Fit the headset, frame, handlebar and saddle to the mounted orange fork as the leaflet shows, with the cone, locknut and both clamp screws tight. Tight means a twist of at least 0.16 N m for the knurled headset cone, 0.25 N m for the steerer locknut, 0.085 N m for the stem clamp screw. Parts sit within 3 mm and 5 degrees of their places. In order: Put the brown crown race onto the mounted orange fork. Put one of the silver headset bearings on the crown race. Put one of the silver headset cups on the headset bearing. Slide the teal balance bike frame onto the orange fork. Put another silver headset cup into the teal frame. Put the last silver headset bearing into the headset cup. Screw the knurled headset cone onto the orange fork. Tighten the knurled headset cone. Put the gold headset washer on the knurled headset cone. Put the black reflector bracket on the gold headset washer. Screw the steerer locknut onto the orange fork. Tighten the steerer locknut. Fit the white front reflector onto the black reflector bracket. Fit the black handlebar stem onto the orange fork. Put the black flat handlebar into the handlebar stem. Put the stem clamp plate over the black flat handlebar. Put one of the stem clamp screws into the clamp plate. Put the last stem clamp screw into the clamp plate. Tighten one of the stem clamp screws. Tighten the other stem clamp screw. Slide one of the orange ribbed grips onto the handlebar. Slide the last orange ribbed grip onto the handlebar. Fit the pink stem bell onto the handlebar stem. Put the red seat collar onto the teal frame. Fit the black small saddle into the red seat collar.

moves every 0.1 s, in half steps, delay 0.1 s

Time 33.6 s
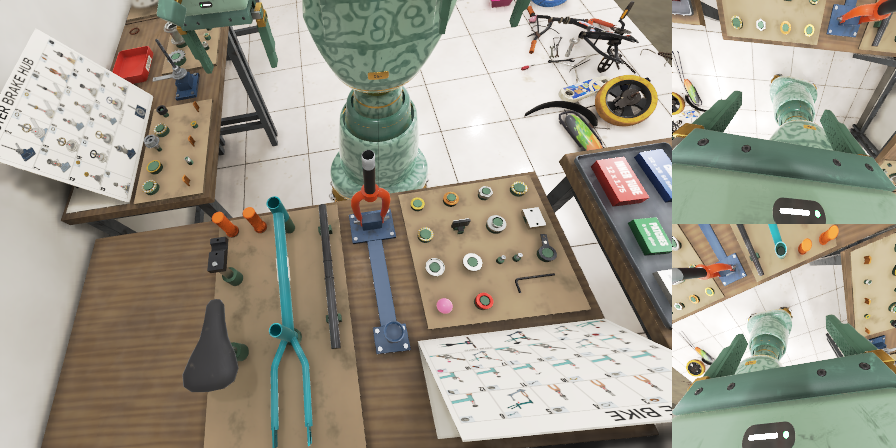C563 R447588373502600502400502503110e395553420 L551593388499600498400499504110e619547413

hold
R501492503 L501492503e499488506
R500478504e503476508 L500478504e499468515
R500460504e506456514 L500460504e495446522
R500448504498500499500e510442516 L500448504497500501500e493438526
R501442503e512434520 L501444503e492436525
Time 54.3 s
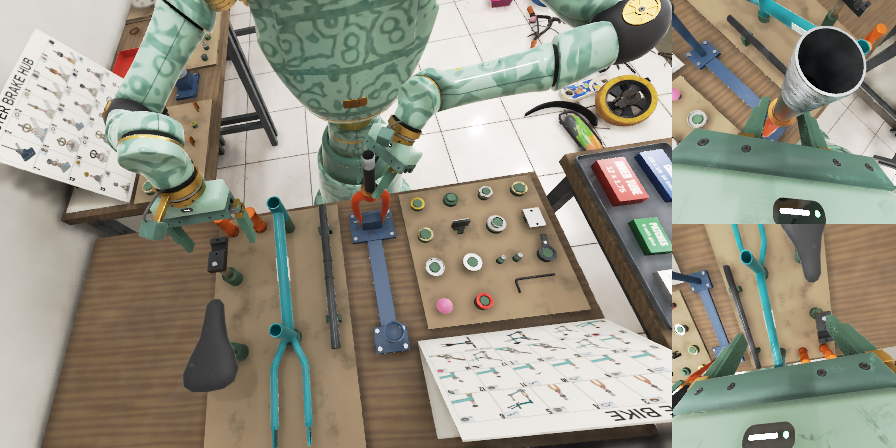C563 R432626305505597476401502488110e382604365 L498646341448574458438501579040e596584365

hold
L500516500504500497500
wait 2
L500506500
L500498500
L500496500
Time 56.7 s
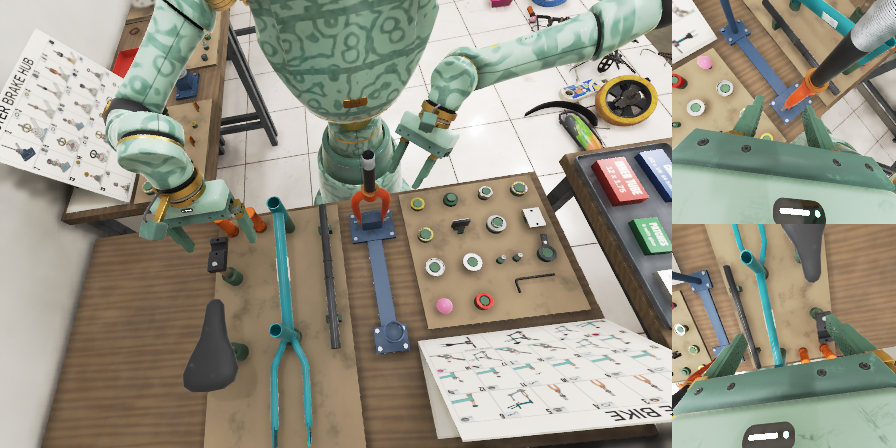C563 R432626304505597476401502488110e382604365 L520644344457577453426500567054e611580378

L604538509504470497500
L604538516504472497500
L593532521501474498500e536498577
L581530522499476497500
L573528529501478498500
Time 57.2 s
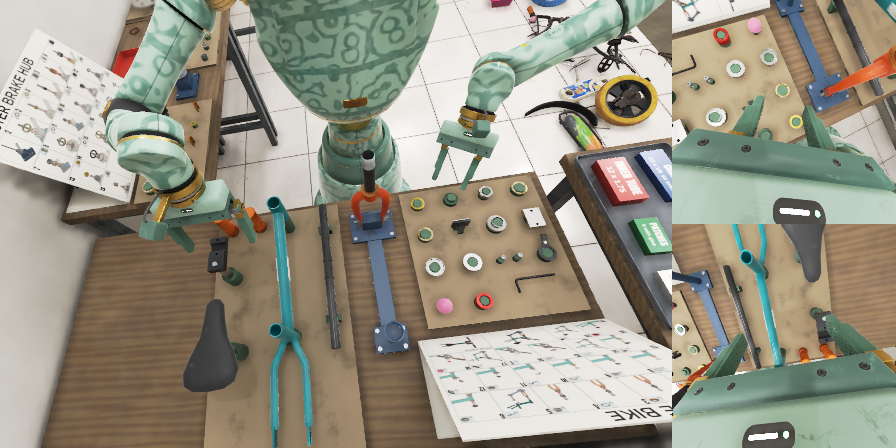C563 R432626305505597477401502488110e382604365 L546653346471579446411499546054e624581400

L576530535501476498500
L582532538498474499500
L585534535498472499500
L594536531498470499500
L597536526496470500500
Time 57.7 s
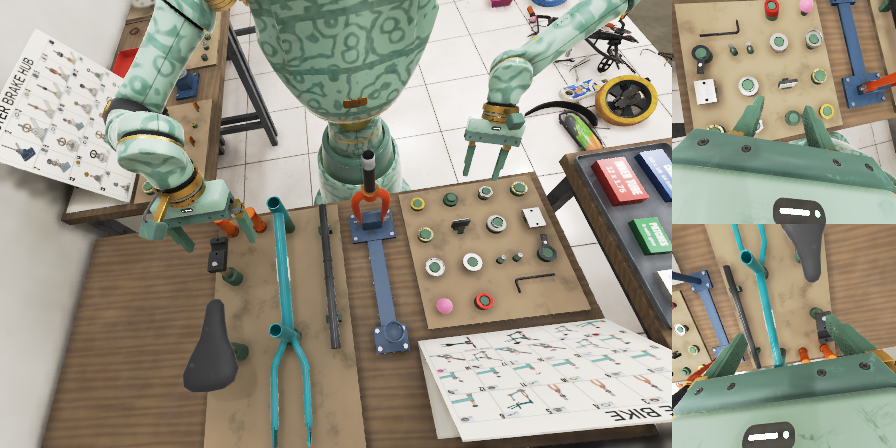C563 R432626305505597476401502488110e382604365 L568662355485579440403500525054e628581418

L593534521496472500500
L584532517496476500500
L587534516496474500500
L590540518496472500500
L570550514496480500500
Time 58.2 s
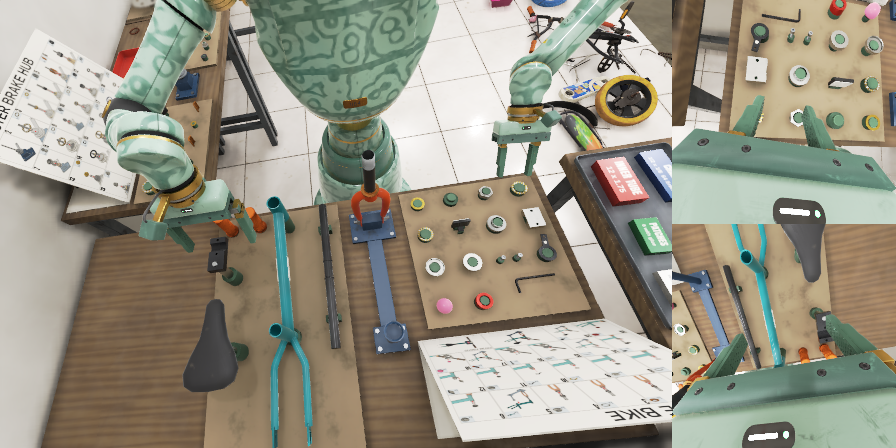C563 R432626304505597477401502488110e382604365 L592671360500577436400500500054e629578428

L539554507497488501500
L514536503
L504512502
hold
hold
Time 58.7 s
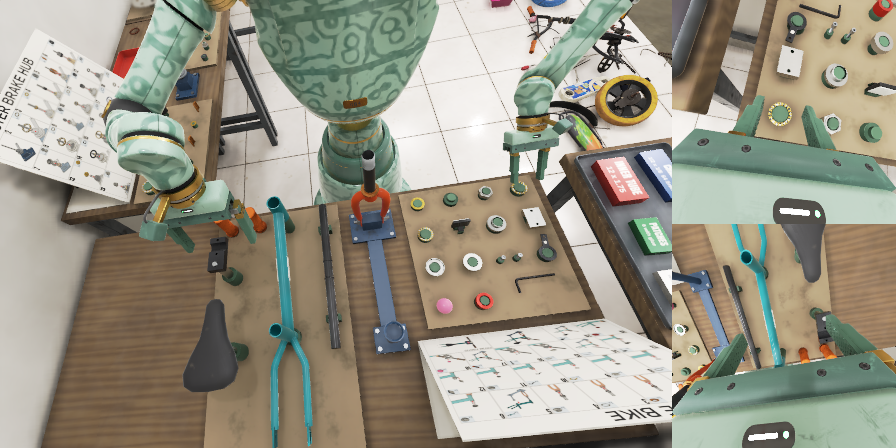C563 R432626304505597477401502488110e382604365 L602681362507575434401500490054e629581426

hold
L501522498e497512476
L500544496
L499546493
L499538497
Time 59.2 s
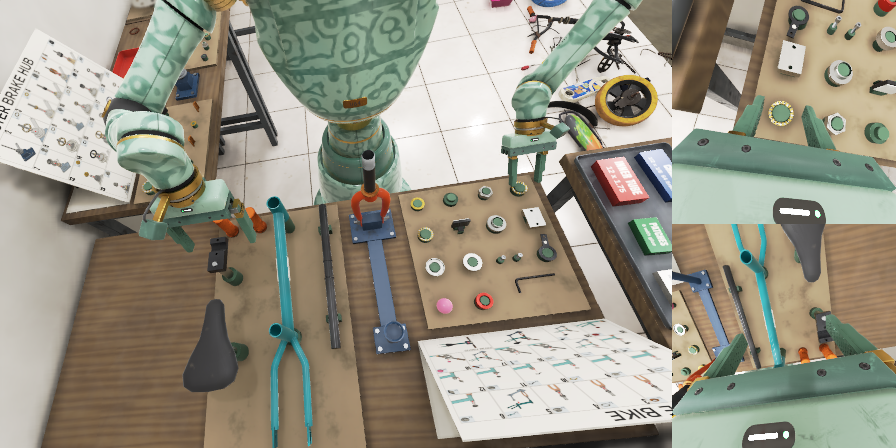C563 R432626305505597476401502488110e382604365 L602685362507575434401500490054e628584422

L500520500
hold
L500500500
L500500500
L500500500500500500460
L500500500500500500460
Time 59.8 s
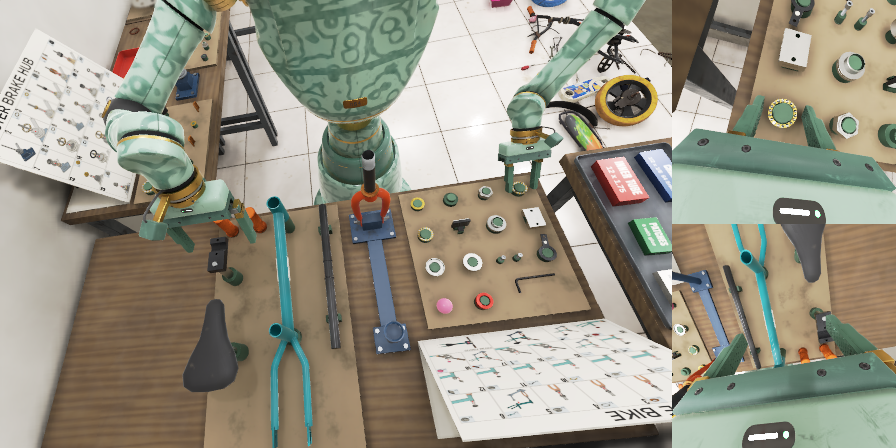C563 R432626304505597476401502488110e382604365 L602691361507575434401500490054e627588419

L500498500500500500460
L499498502500500500490
L499500502500500500490
L500500500500500500490
hold
hold
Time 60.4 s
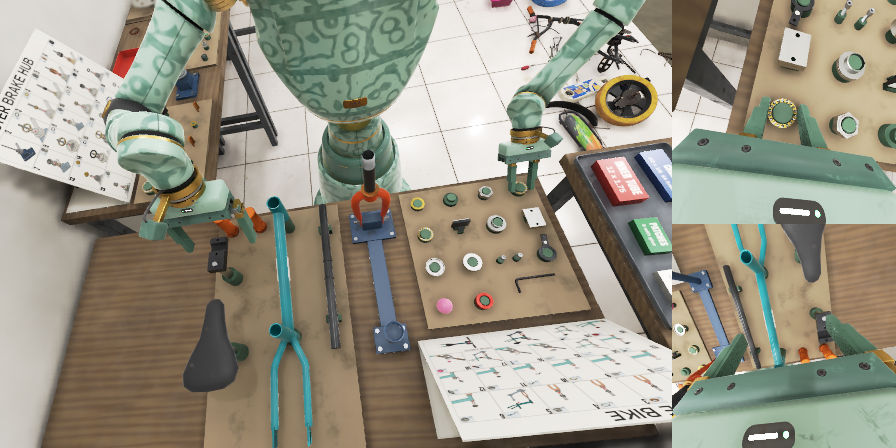C563 R432626304505597477401502488110e382604365 L602691361507575434401500490039e627588418

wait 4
L499482502
L499466502
L499452502
L500452500
L500468500
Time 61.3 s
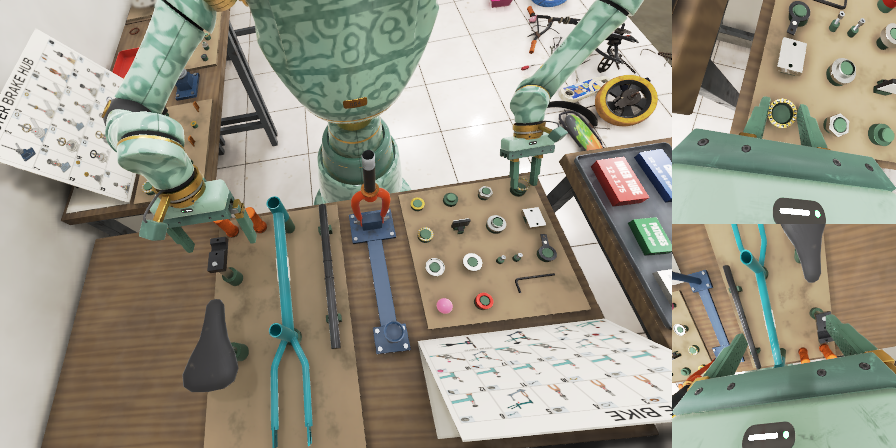C563 R432626304505597476401502488110e382604365 L602685361507575435401500490039e628584422

hold
hold
hold
L474476493504508497500
L446450488506516497500
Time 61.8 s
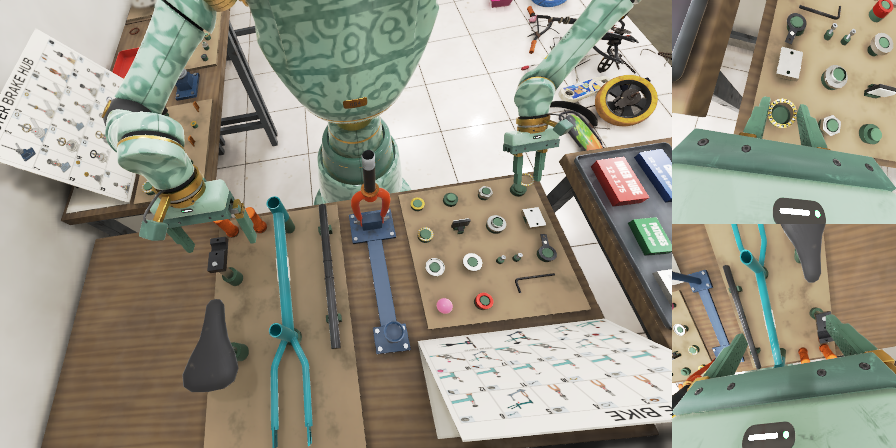C563 R432626304505597477401502488110e382604365 L602681361507575435400500490039e629581425

L425432484509520496500
L419430483509522496500
L417426477509526496500
L420424467509526496500
L427426453508524497500
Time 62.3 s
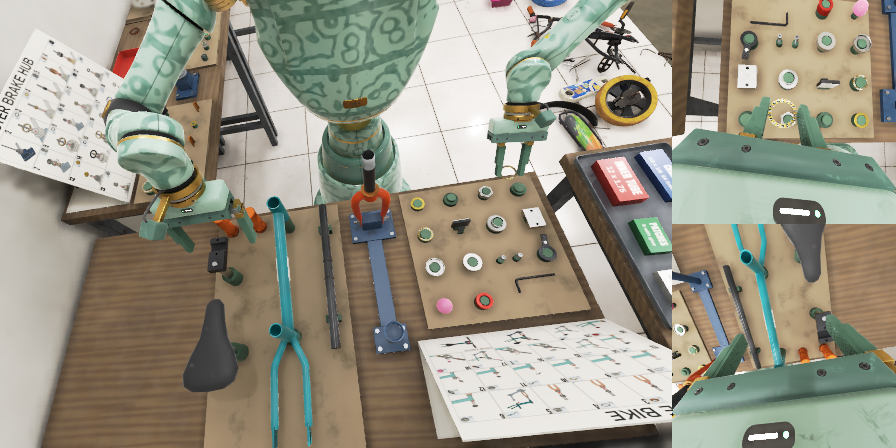C563 R432626304505597476401502488110e382604365 L582663356497580440401504510039e629578425

L432430440508524497500e497490437
L431434437508524497500e491484418
L428434444507522499500e486484418
L419434456507522499500e479482415
L412434466507522499500
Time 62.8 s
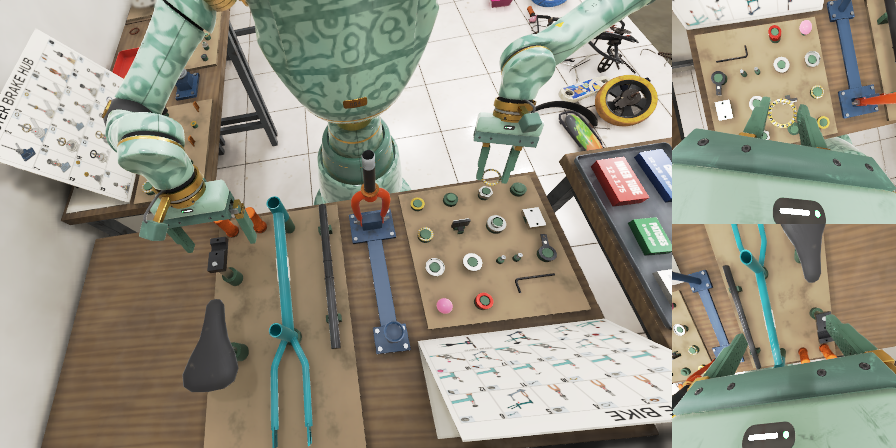C563 R432626304505597477401502488110e382604365 L563645341487584448405505531039e627575409

L406434476505524498500
L405434484504524500500
L405434496504524500500
L406434507504524500500e453454426
L406432516504524500500e449446433
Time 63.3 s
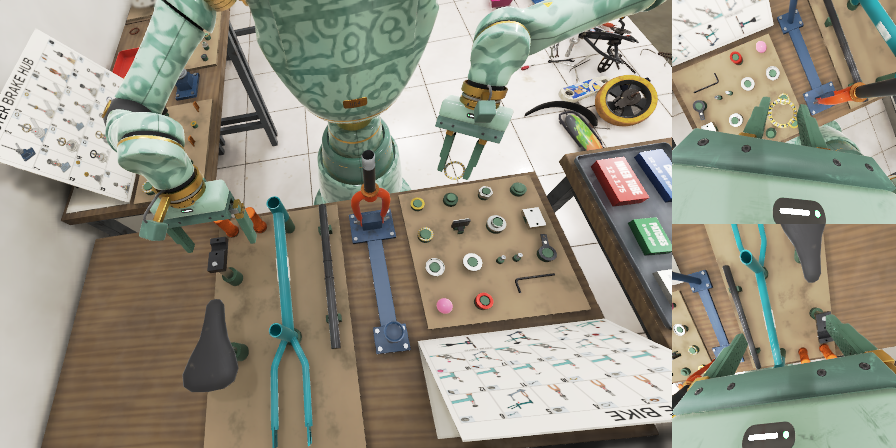C563 R432626304505597477401502488110e383604365 L538628337478587456414504551039e618568387

L408432522504526500500e447446441
L407434524504528502500e444446448
L405440523504528502500
L399452508503528504500
L396470496503526504500
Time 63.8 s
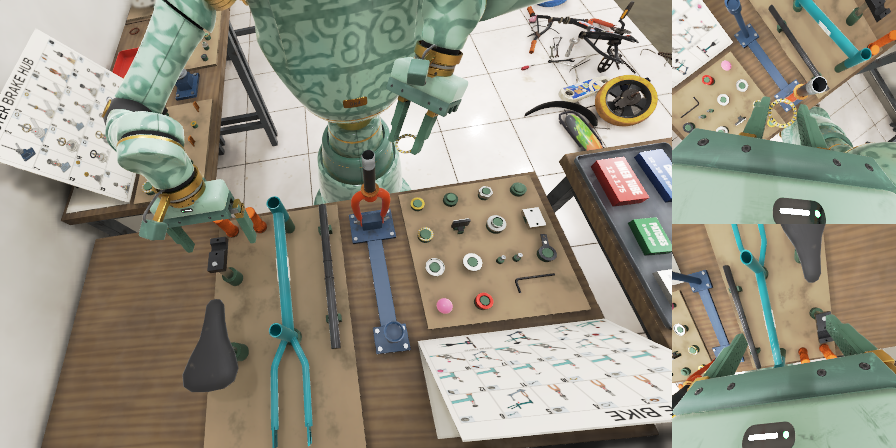C563 R432626305505597477401502488110e383604365 L513611342468588465429502570039e603553371

L420502490503520504500
L448528491501512503500
L478526495501506503500
L495510497499502502500
hold
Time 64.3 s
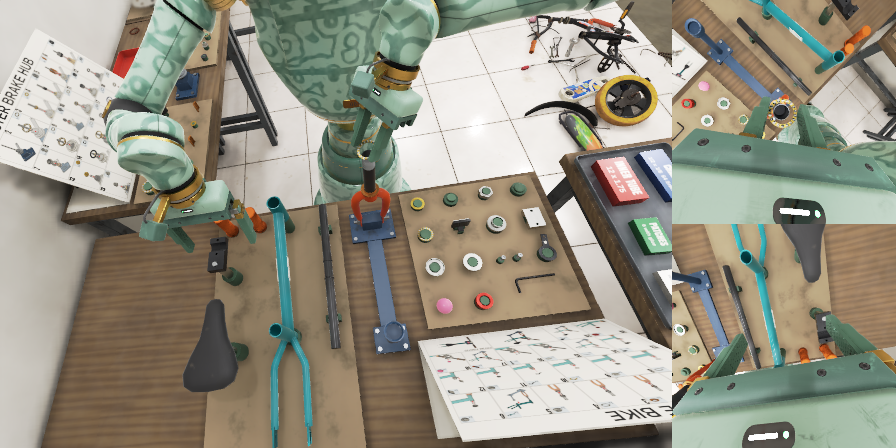C563 R432626304505597477401502488110e383604365 L497613340463588471439500579039e589554361

hold
hold
L500510500
L498518499
L498516499
L498510499
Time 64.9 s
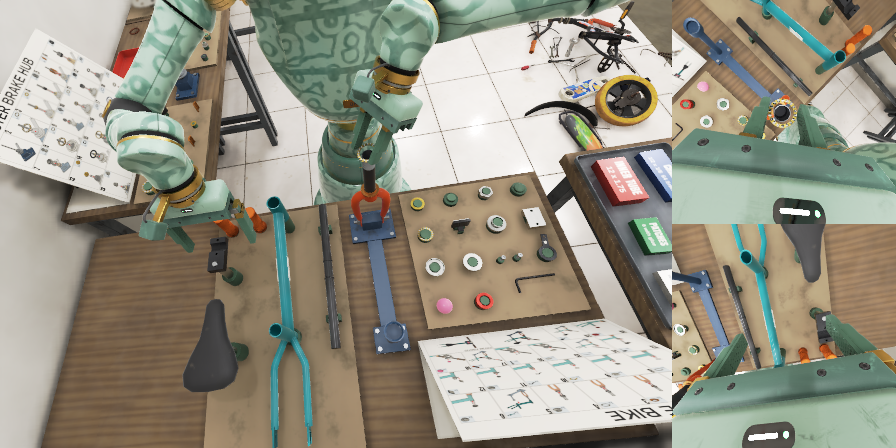C563 R432626304505597477401502488110e383604365 L497615340463588471439500579039e589556360

L503506504
L506502505499500502500
L504500505493500510500
L502500501485500519500
L502502501481500524500
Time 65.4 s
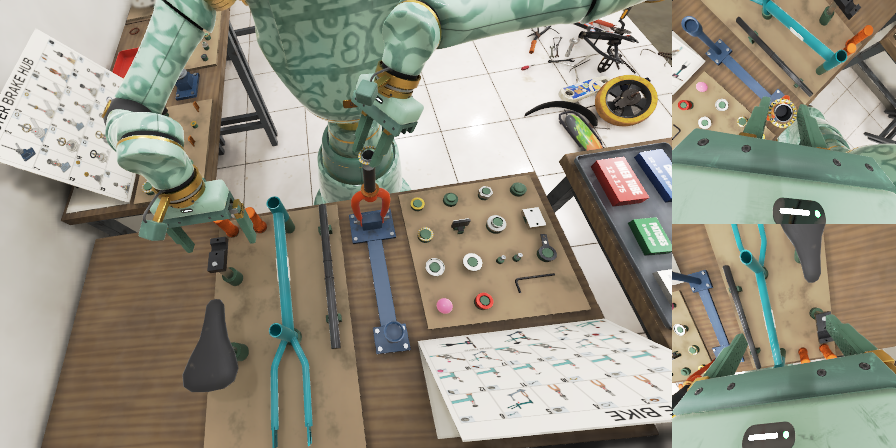C563 R432626304505597476401502488110e383604365 L498616340460586469439500579039e591558361

L501502503482500522500
L499504502488500514500
L497504501
L498502499499500502500
hold
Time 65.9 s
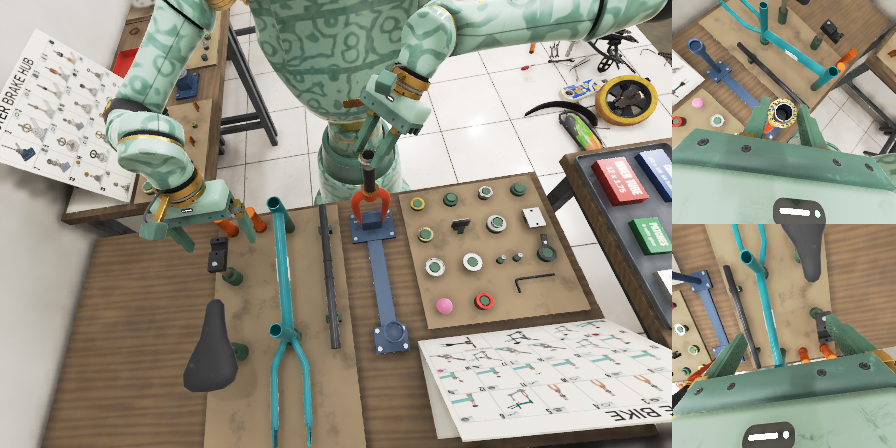C563 R432626304505597477401502488110e383604365 L498617341448575460439500579039e598568365

hold
hold
L499528502
L499556502
L499574502
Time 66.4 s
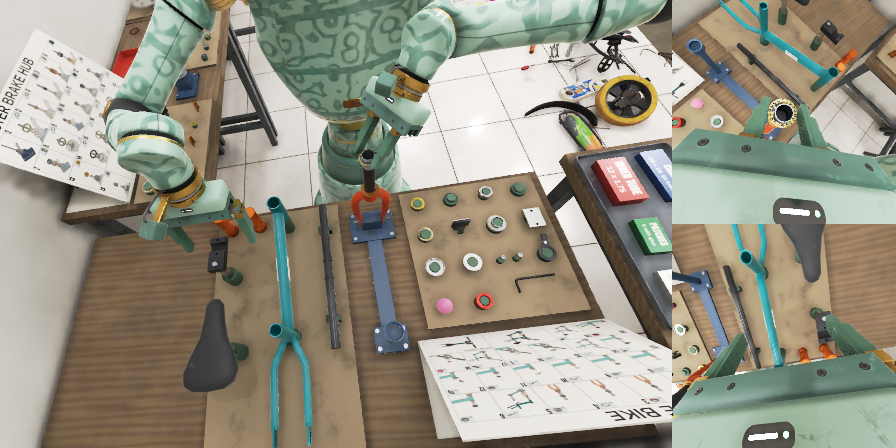C563 R432626304505597476401502488110e383604365 L498619341448575460439500579039e598570365

L500578500
L501580503
L501572503
L501556503
L499538502
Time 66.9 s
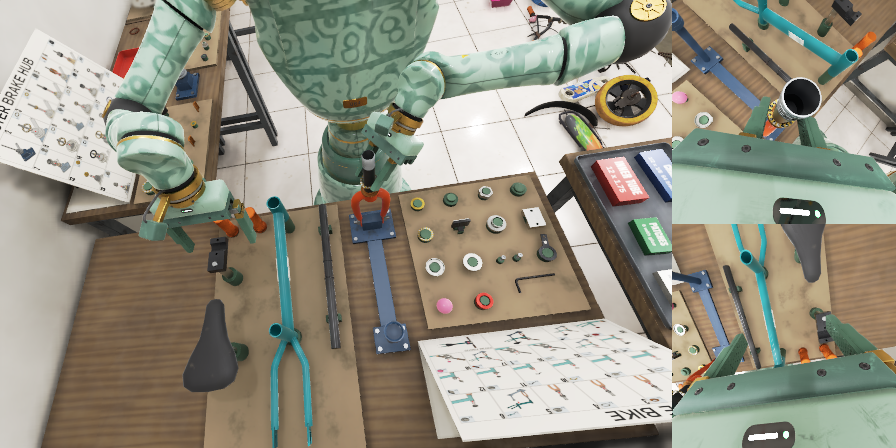C563 R432626304505597477401502488110e383604365 L498639341448575460439500579039e597586367

L499520502
hold
hold
hold
L502500501500500500515
